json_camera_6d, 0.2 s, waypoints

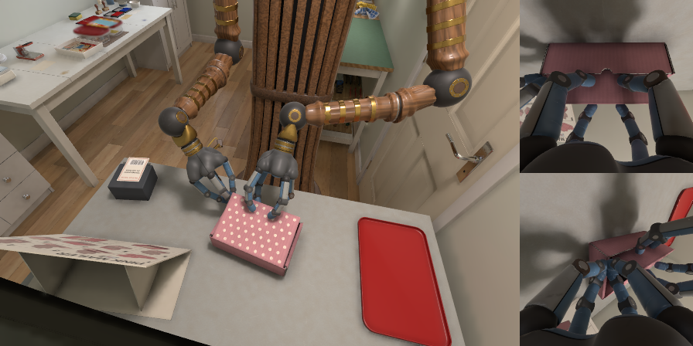R -104 76 809, 49 78 38, 29 27 -92, 0, tips 0 -8 179, 9 1 180, -1 10 180, -9 0 180. L 16 105 759, -29 94 17, 85 17 51, 63, tips 0 41 179, 41 0 179, -1 -41 179, -41 0 179. Base. Camera 751, 3 -66 -75
{"right": {"position": [-0.104, 0.076, 0.809], "rotation": [0.822, -0.562, 0.093, 0.288, 0.269, -0.919], "gripper": 0.000, "thumb": [0.000, -0.008, 0.179], "index": [0.009, 0.001, 0.180], "middle": [-0.001, 0.010, 0.180], "ring": [-0.009, 0.000, 0.180]}, "left": {"position": [0.016, 0.105, 0.759], "rotation": [-0.450, -0.288, 0.845, 0.846, 0.166, 0.506], "gripper": 0.063, "thumb": [0.000, 0.041, 0.179], "index": [0.041, 0.000, 0.179], "middle": [-0.001, -0.041, 0.179], "ring": [-0.041, 0.000, 0.179]}, "base": [0.000, 0.000, 0.000]}

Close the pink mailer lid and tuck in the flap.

{"right": {"position": [-0.104, 0.076, 0.808], "rotation": [0.824, -0.558, 0.094, 0.290, 0.272, -0.918], "gripper": 0.000, "thumb": [0.000, 0.000, 0.171], "index": [-0.009, 0.000, 0.165], "middle": [0.000, -0.008, 0.165], "ring": [0.009, 0.000, 0.165]}, "left": {"position": [0.017, 0.104, 0.763], "rotation": [-0.440, -0.346, 0.829, 0.861, 0.100, 0.498], "gripper": 0.062, "thumb": [0.000, 0.041, 0.179], "index": [0.040, -0.002, 0.180], "middle": [0.000, -0.041, 0.179], "ring": [-0.040, 0.000, 0.178]}, "base": [0.000, 0.000, 0.000]}
